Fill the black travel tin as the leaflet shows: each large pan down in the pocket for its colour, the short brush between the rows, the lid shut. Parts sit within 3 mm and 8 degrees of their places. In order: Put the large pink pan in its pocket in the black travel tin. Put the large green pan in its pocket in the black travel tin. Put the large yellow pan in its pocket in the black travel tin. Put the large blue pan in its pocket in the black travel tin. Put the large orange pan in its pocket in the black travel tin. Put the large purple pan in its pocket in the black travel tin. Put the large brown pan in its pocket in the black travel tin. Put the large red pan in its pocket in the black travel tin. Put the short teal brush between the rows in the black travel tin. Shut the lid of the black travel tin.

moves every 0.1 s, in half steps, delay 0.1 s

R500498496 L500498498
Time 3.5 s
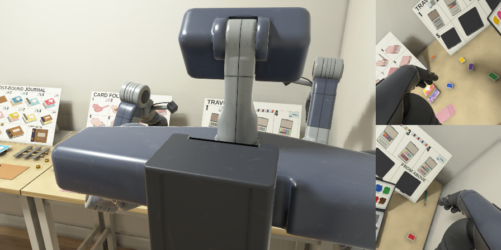C522 R596597483500600500532500595096t515488623i521606624m504606625r487607622l472604602e575613426 L475615491500600500469500405096t515512623i521394624m504394625r487393622l472396602e438630440

Rm500498500
Ri498500500m500481499r500489501l500498501
R502500498i496500500m500456485r500458494l502476507 L502498496
Ri495500500m502444462r502436467l506446496
Rm502457456r503448447l507438468
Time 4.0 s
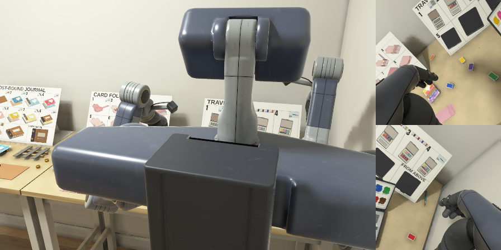C522 R596597483501600500532500595081t515488623i518606624m504563611r488565615l474579609e575613426 L475615490500600500469500405096t515512623i521394624m504394625r487393622l472396602e438630440

Ri498500500m502481468r502476454l504461454
Rr501496475l502487462
Rm500499494r500500493l500501484
Rt500501500i499499500m500500495r500500497l501500495
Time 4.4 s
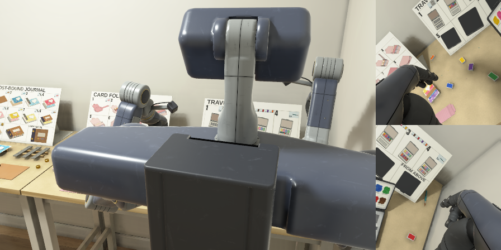C522 R596597483501600500532500595072t515488623i516605624m506544578r490540568l478539562e575613426 L475615490500600500469500405096t515512623i521394624m504394625r487393622l472396602e438630440

R496502498t500509501i499491501l501500497 L494498497500498500500
R488510497t500512501i500489501r500500499 L486498496500496500500e487496494
R472522499t500515501i500485501l500500499 L472498497500492500500e468490484
R452536500t500513500i500487500 L454498496502486500500e451486474
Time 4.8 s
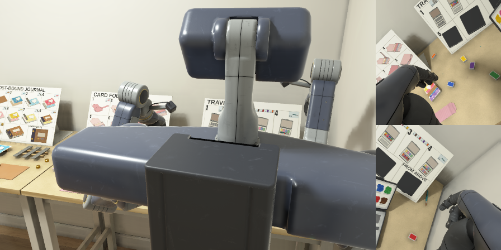C522 R593600484500600500532500595054t515500624i515593625m506544574r490540566l479539560e573616425 L471615490500600500472500404096t515512623i521394624m504394625r487393622l472396602e435629438

R434548498500498500500t500513500i500487500 L438498494500482500500e440484464
R418554496t500508500i500493500 L428498493500480500500e439480458
R412556497500498500500t500507500i500495500m500500499r500500499l500500499 L431498491500480500500e445482457
R411558499500496500500t500503500i500496500m501500500l501500500 L443498489500484500500e455484460
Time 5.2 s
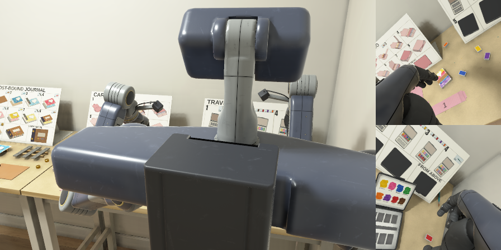C522 R575612484501600500531500595036t515512624i515581625m506544574r490540566l478539560e564626419 L456615489500600500486500401096t515512623i521394624m504394625r487393622l472396602e422625429

R411562499500496500500t500503500i500496500 L459498489500488500500e468486468
R409562499500496502500t500503500 L475498493500492500500e479490477
R409564499500496502500t500505500i500494500m500500499 L487498494e488494486
R409564501502496500500t500502500i500499500m499500500 L497498496500498500500
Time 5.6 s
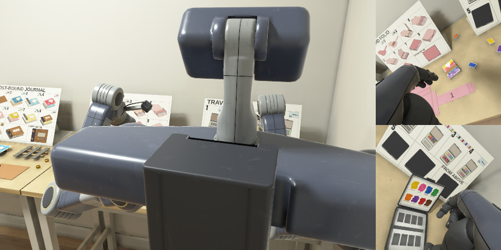C522 R555626484500600499528501596029t515516624i515577625m507544574r490540566l479539560e556635411 L450615488500600500493500400096t515512623i521394624m504394625r487393622l472396602e416623423

R409564501502494500500t500505500i500495500m499500499l500500499
R407564501500494500500t500499500i500503500m500500501l500501500 L502498498
R409564501500496500500l500501500
R412566497500496500500i500503500r500500501l500500501
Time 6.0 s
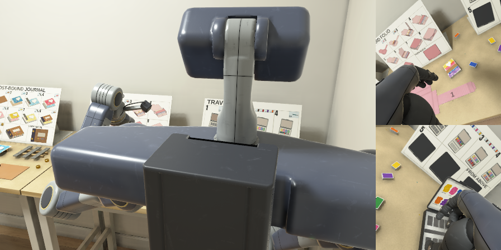C522 R534640484501600499524500597028t515517624i515576625m506544574r490540566l479539559e550640404 L450615488500600500493500400096t515512623i521394624m504394625r487393622l472396602e416623423

R418566494502496502500
R426564493502496502500
R444560495
R464556496500498500500
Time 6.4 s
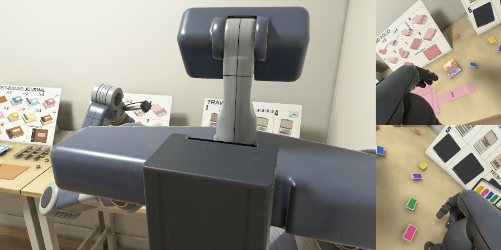C522 R518655484501600500522500598029t515516624i515577625m507544575r490540566l479539560e547643399 L449615488500600500493500400096t515512623i521394624m504394625r487393622l472396602e416623423

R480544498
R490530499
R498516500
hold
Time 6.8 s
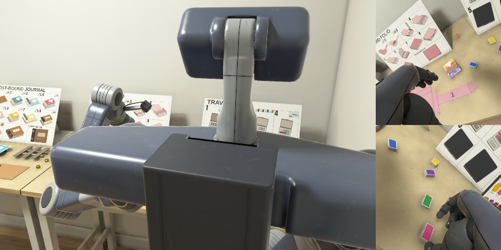C522 R515662484501600499521500598029t515516624i515577625m507544575r490540566l479539560e547644397 L450615488500600500493500400096t515512623i521394624m504394625r487393622l472396602e416623423

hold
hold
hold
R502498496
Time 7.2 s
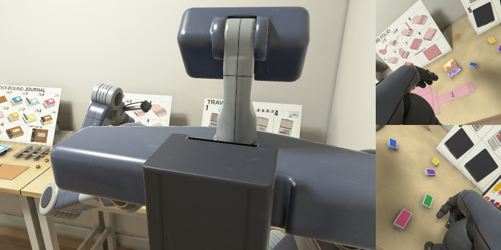C522 R515663484501600500521500598029t515516624i515577625m507544575r490540566l479539560e547644397 L450615488500600500493500400096t515512623i521394624m504394625r487393622l472396602e416623423

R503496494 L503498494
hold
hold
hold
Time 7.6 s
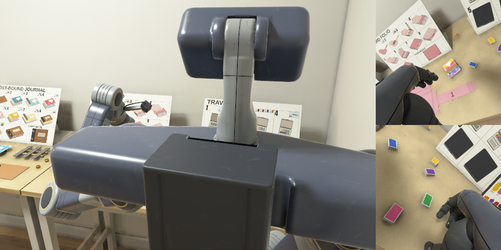C522 R515662483501600500521500598029t515516624i515577625m507544575r490540566l479539560e547644396 L450615488500600500493500400096t515512623i521394624m504394625r487393622l472396602e416623423

R492496499502498500500
R480494501502496498500
R461490507500496496500
R444488511499496494500
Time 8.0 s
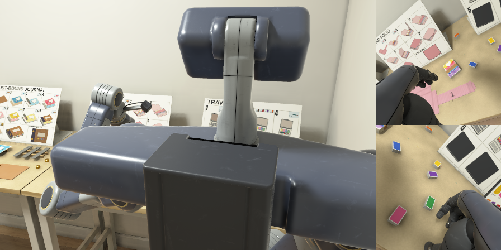C522 R511661485502600500519499598029t515516624i515577625m507544575r490540566l479539560e545642398 L450615488500600500493500400096t515512623i521394624m504394625r487393622l472396602e416623423

R440498509498500500500 L500498498
R447510507499504506500
R459510503501504506500
R474504501
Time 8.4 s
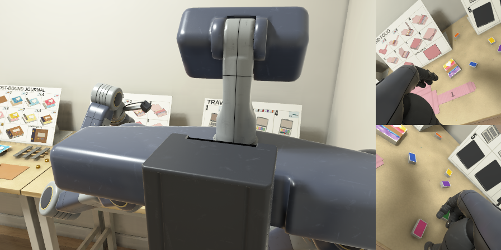C522 R499663487501600499520501598029t515516624i515577625m507544575r490540566l479539560e539637401 L449615488500600500493500400096t515512623i521394624m504394625r487393622l472396602e416623423

R488500499
R498500498
hold
hold
R500506498502502500500
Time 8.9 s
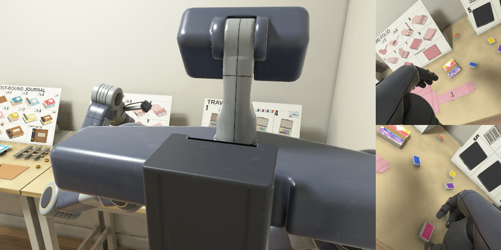C522 R497663487501600499521500598029t515516624i515577625m507544575r490540566l479539560e538636401 L450615488500600500493500400096t515512623i521394624m504394625r487393622l472396602e416623423

R500514498
R500522498
R500524498
R502518498
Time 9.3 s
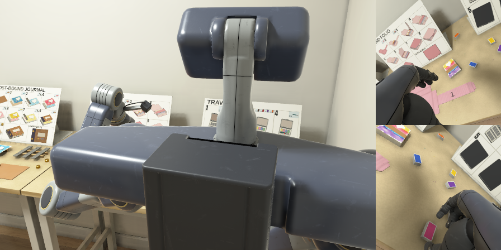C522 R497667487501600500521500598029t515516624i515577625m507544575r490540566l479539560e539637400 L450615488500600500493500400096t515512623i521394624m504394625r487393622l472396602e416623423

R502510498
R502504498
hold
R500498498
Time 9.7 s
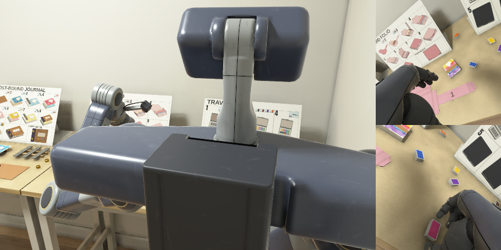C522 R497669487501600500521500598029t515516624i515577625m507544575r490540566l479539560e539637400 L450615488500600500493500400096t515512623i521394624m504394625r487393622l472396602e416623423

hold
hold
R500500496
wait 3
R502500498t500506500i500492500
Ri500490500
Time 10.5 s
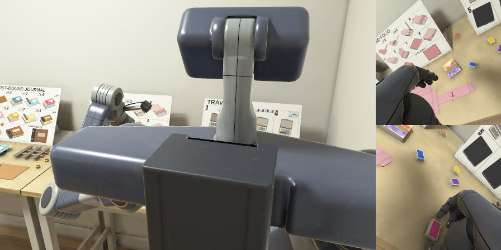C522 R497669487501600500521500598029t515516624i515577625m507544575r490540566l479539560e539637400 L450615488500600500493500400096t515512623i521394624m504394625r487393622l472396602e416623423

Ri500495500
Rt500504500i500496500
Rt500504500
Rt500504500
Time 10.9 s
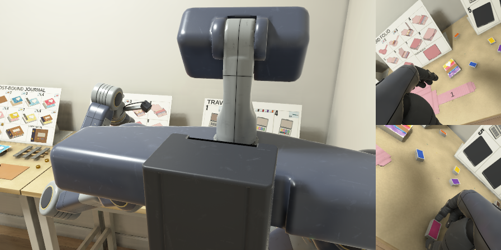C522 R497670487501600500521500598019t515523624i515569625m507544575r490540566l479539560e539637400 L450615488500600500493500400096t515512623i521394624m504394625r487393622l472396602e416623423

Ri500496499m500500499r500500499l500500499
Rt500508498i501490498m500500497r500500498l500500498
Rt501513497i502485496r500500497l501500497
Ri502487497m500500497r500500497
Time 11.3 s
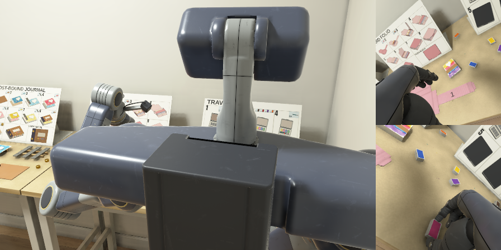C522 R497670487501600500521500598016t515524624i515567625m507544573r490540565l478539559e539637400 L450615488500600500493500400096t515512623i521394624m504394625r487393622l472396602e416623423

R500496496t501513497m500500497r500500497l501501497
R500492498t501512497i501489497m500500497r500500497
R500488498t501511498i501490498m500500497r500500497l500500498
R502482498t501509498m500500497r500500497l500500498
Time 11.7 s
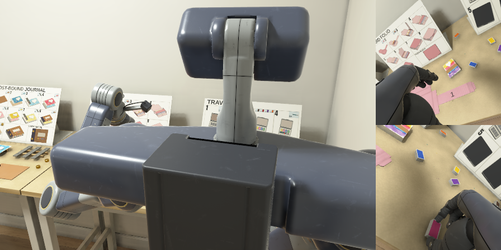C522 R497669487501600500521500598015t515525624i515567625m507544569r490540561l479540555e539637400 L450615488500600500493500400096t515512623i521394624m504394625r487393622l472396602e416623423

R504470497i501491498m500500497l500500498
R509452493500502500500t501507499i501492498m500500497r500501497l500501498
R524440487498502500500t500505499i500494499m500500497r500501498
R543432479498504498500t500504499i501495499m500501499r500502500
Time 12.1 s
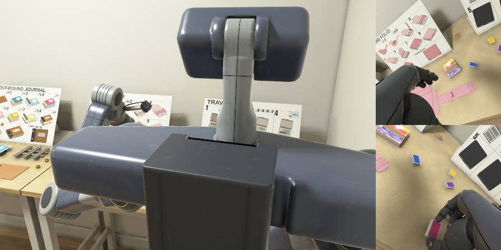C522 R498661486501600500522500598016t515524624i515567625m507544566r490540558l479540553e539636401 L450615488500600500493500400096t515512623i521394624m504394625r487393622l472396602e416623423

R560434469496504498500t500504499i501496499m500500501l500500501
R573442465496504498500t500503499i501497499m500500503r500501502l500500502
R583454462497504496500m500499504r500500502
R588464459497502496500t500507499i500493499m500500502
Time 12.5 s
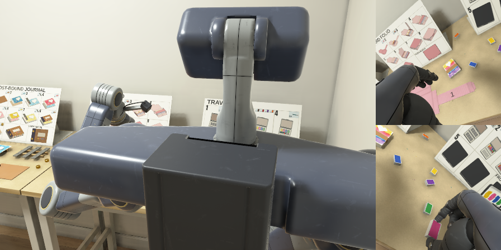C522 R512647480502600498525501597017t515524624i515567625m507544566r490542559l478540554e543639400 L450615488500600500493500400096t515512623i521394624m504394625r487393622l472396602e416623423

R590468457496500498500t501512498i501489497m500500499r499500499l501500499
R590472455496500498500t501515497i502486496m500500497r499501498l500501498
R591476453497500496500t501513497i502487496r500501497
R591482453497498496500t500511498i501490498m500500497l500501498
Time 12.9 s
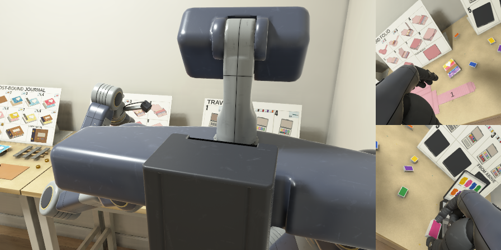C522 R531641471504600496526502597015t515524624i515566625m507544566r490542559l478541553e551645398 L450615488500600500493500400096t515512623i521394624m504394625r487393622l472396602e416623423

R593486453496494498500t501509498i501491498m500501498r500501498
R595488451498492500500i501492498e528520485
R595492451498490500500t500507498i501492498
R595498451498488500500t500506499i501494499
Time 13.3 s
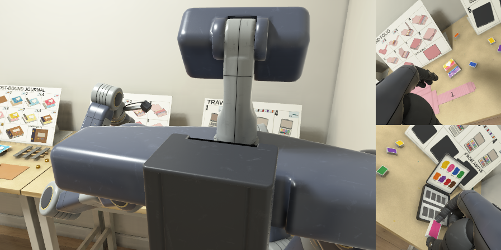C522 R552638461505600495521503598016t515524624i515567625m507544564r490543557l478542552e558650394 L450615488500600500493500400096t515512623i521394624m504394625r487393622l472396602e416623424

R594508457500484502500t500505499m500500501r500500501l500499501
R593522465501478504500t501507499i501493499
R588534475503478504500i501493498
R578540486505480505500
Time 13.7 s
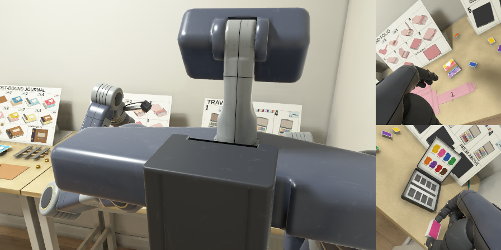C522 R572641452503600497507503600017t515524624i515567626m507544564r490543558l478541552e566655387 L450615488500600500493500400096t515512623i521394624m504394625r487393622l472396602e416623424

R566534490505482505500t500505499i500495498m500500501r500499501
R558520489504490502500t500506499i501495499m500500502l501500501
R546508490502496502500t500509498i501492498m500500501l501500500
R531502492t501512497i502488497m500500499r500501499
